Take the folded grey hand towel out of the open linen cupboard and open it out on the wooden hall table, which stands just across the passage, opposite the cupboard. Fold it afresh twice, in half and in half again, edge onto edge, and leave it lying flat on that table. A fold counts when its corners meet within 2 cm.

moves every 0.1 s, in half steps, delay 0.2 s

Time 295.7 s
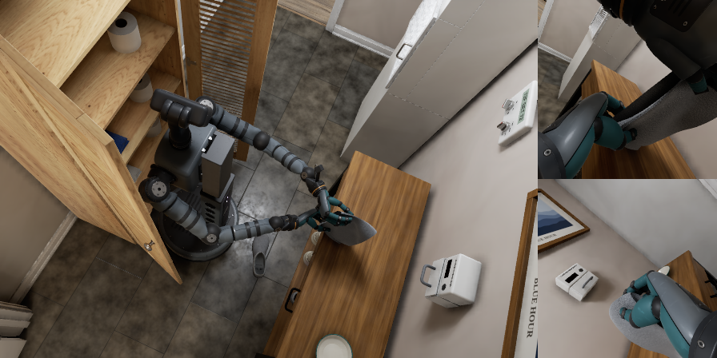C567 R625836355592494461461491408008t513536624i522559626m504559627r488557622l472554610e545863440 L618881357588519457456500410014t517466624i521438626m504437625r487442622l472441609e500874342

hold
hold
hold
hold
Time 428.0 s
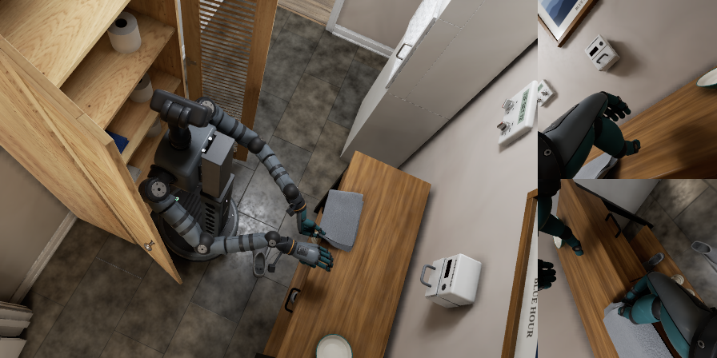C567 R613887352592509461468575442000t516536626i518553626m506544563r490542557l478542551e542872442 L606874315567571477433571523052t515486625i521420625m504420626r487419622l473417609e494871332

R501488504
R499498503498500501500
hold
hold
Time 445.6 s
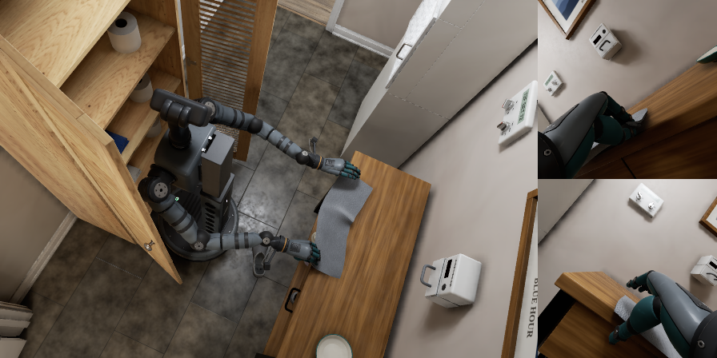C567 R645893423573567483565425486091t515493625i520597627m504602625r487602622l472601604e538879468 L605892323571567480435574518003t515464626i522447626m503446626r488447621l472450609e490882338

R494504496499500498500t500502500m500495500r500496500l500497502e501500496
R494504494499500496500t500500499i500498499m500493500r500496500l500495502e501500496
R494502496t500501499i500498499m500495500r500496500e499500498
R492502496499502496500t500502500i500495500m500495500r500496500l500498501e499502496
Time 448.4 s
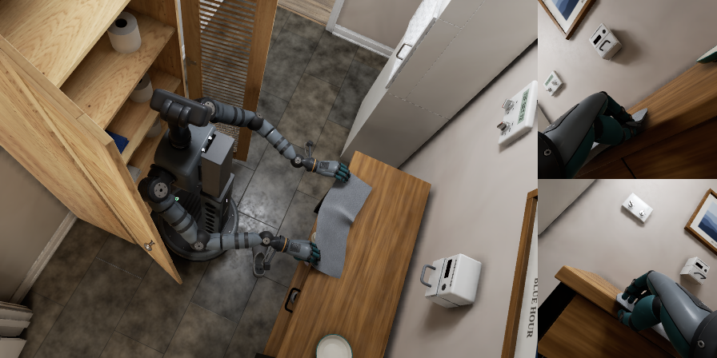C567 R643897422579558479556418486017t515531624i521563625m504564626r487562622l472564610e539877471 L605892323571567480435574518003t515464626i522447626m503446626r488447621l472450609e490882338

R502492499t500504500i500494500r500493499l501494500
R502492499t500505500i500494500m500494500l500494500
R499492498499500498500t500506500i500493500m500494500r500495500l500494500
R497494499i500493500m500494500r500495500l500494500
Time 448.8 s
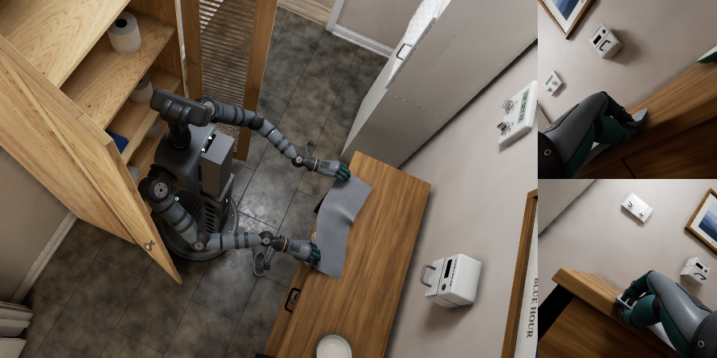C567 R644895422579558479556418486009t515534625i521558626m504558626r487555622l473557610e539876470 L605892323571567480435574518003t515464626i522447626m503446626r488447621l472450609e490882338

R498496501t500507499i500491498m500493499r500495500l500494499
R498496501t500504499m501492499r500494500
Ri500495498m501492498
Rt500512497i499492498m501496498
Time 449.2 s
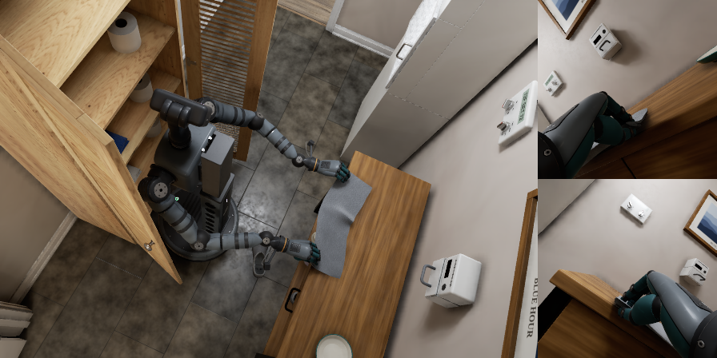C567 R644894422579557479555418486005t515534626i522555627m503554627r487550622l472550609e539876470 L605892323571567480435574518003t515464626i522447626m503446626r488447621l472450609e490882338

Rt501516496i499491497m500496497
Rt501517495i499490497
Rt501518495i499489497m500494497
Rt501519494i498488496m501494497
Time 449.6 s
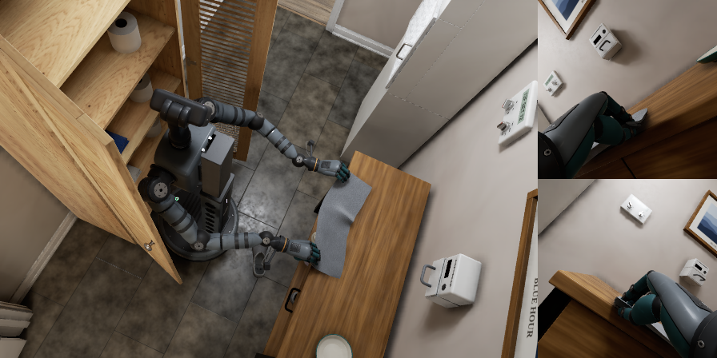C567 R644894422579557479555418486004t515535626i522554627m503553627r487549623l472549609e539876470 L605892323571567480435574518003t515465626i522447626m503446626r488447621l472450609e490882338

Rt501520494
Rt501522493i498488496m501493497
hold
Ri499487495
hold
R497498499 L497498499
R499480498502502506500 L497482499501502502500
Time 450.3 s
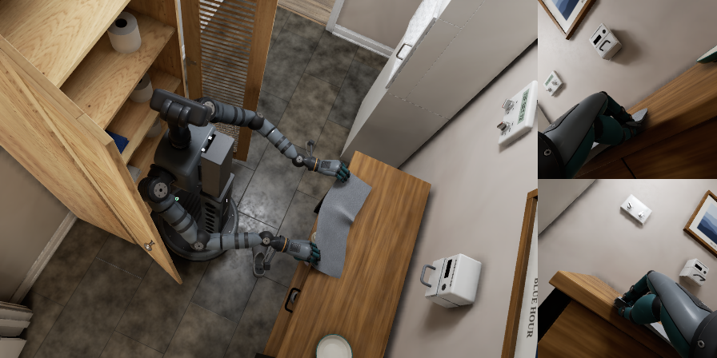C567 R644894422580557479555418486003t515535626i521554627m504553627r487549623l472549609e539876470 L605892323571567480435574518003t515465626i522447626m503446626r488447621l472450609e490882338

R501458497504502511500 L495460497501504502500t501480494i499512496m501507497e507474477
R499442498504502513500 L493448498t501485496i499509497m501506498e508468472
R496438499506502511500 L491446499501502502500t501486496i499508497m501505498
R492436502504502511500m501492496 L488442502501502504500
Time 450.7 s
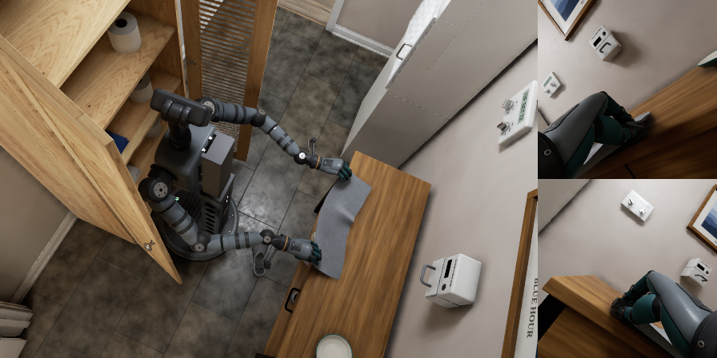C567 R645885422574564480561423483003t515536626i521554627m504553627r487547622l472549609e542870474 L605884323570568479435573519003t515465626i522448626m504446627r488447621l472450609e490878334

R490434503502502512500e512458517 L484438503501502504500
R487434504503502510500e506472513 L482438504501502504500
R483438506502502508500e504478511 L480442504501502504500
R481442506502502508500e503480510 L479446507501502504500
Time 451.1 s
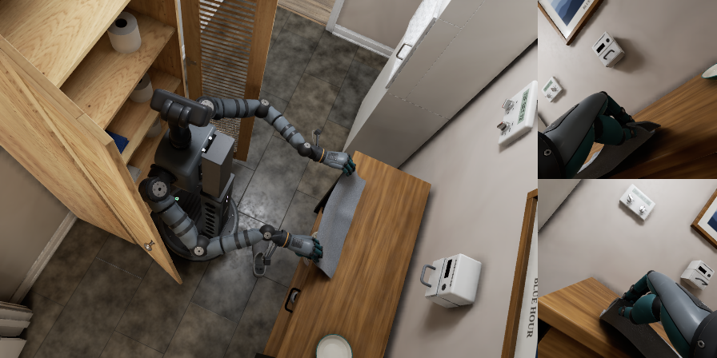C567 R643873422570569480566428480003t515536626i521554627m504553627r487547622l472549609e544861479 L602873323568570479433571521004t515466626i522449626m504446627r488448621l472450609e491872329

R477448507502502508500e501482510 L477450507502502506500
R473452509502500506500e499486511 L473452509502502508500
R472458511502500506500e497490511 L471458509502502506500e505486496
R479474507 L479474507501502504500e505498503
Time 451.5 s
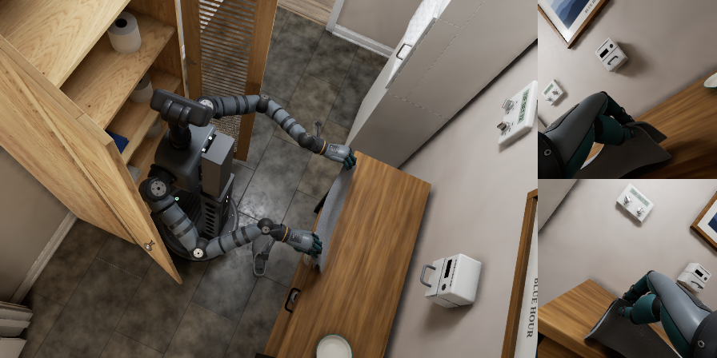C567 R638862424566573481570432478003t515536626i521554627m504553627r487547622l472549609e544857482 L597862325564573479430568523004t515466626i522449626m504446627r488448621l472450609e491866326

Lr499500500
R497498499
hold
hold
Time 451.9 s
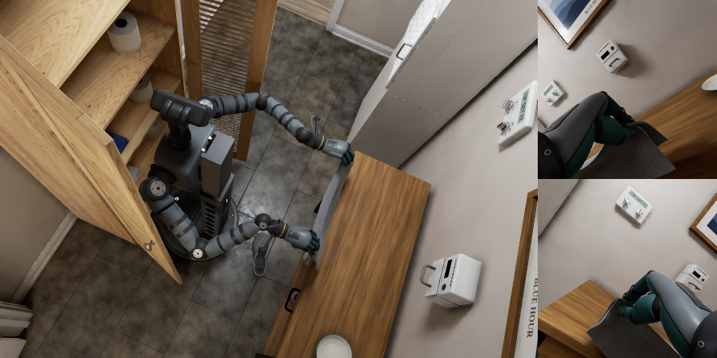C567 R636859425564574481571433478003t515536626i521554627m504553627r487547622l472549609e544856484 L595859326563575479429566524003t515466626i522449626m504446627r487447621l472450609e492866326

hold
hold
hold
hold
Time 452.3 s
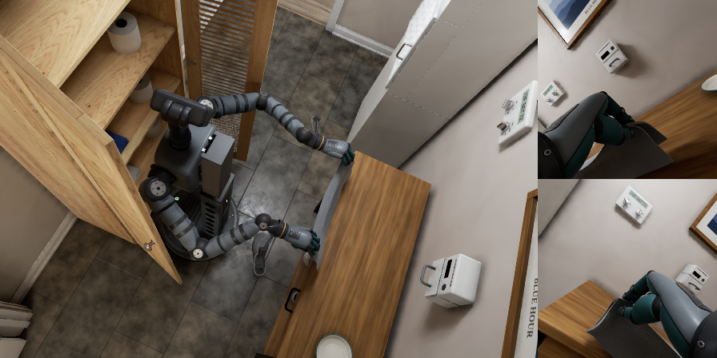C567 R636859425564574481571433478003t515536626i521554627m504553627r487547622l472549609e544856484 L595859326563575479429566524003t515466626i522449626m504446627r487447621l472450609e492866326

hold
hold
hold
hold
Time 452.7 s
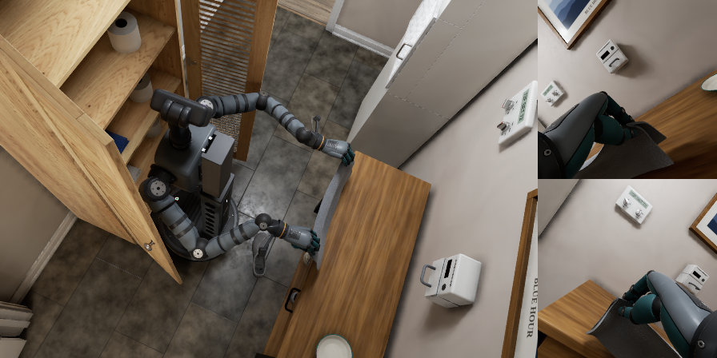C567 R636859425564574481571433478003t515536626i521554627m504553627r487547622l472549609e544856484 L595859326563575479429566524003t515466626i522449626m504446627r487447621l472450609e492866326

hold
hold
hold
hold
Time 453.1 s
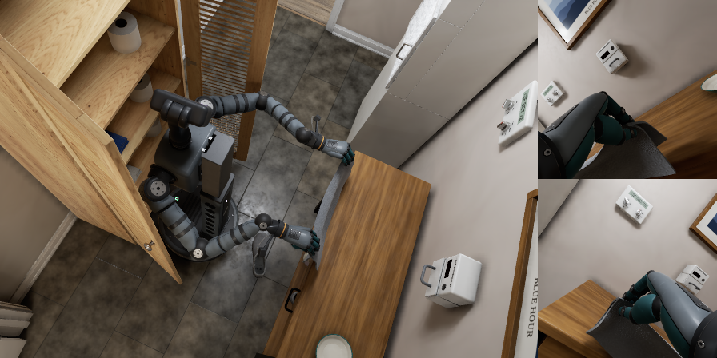C567 R636859425564574481571433478003t515536626i521554627m504553627r487547622l472549609e544856484 L595859326563575479429566524003t515466626i522449626m504446627r487447621l472450609e492866326

hold
hold
hold
hold
